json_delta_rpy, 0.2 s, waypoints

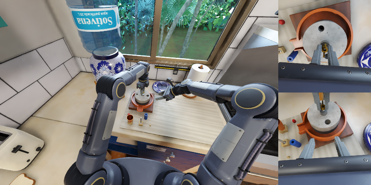R 566 -79 159, 24 66 -71, 94 -34 0, 50. L 613 46 144, 0 0 -100, 93 -36 0, 15. Base. Camera 55 8 694, 70 8 -71, 12 -99 0

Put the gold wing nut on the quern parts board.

{"right": {"position": {"x": -0.1, "y": -0.1, "z": 0.1}}, "left": {"position": {"x": -0.8, "y": 0.0, "z": 0.2}, "rotation": {"roll": 0.1, "pitch": 0.0, "yaw": 28.0}, "grip": 0.00}, "base": {"forward": 0.0, "left": -0.1, "turn_left": 0.0}}
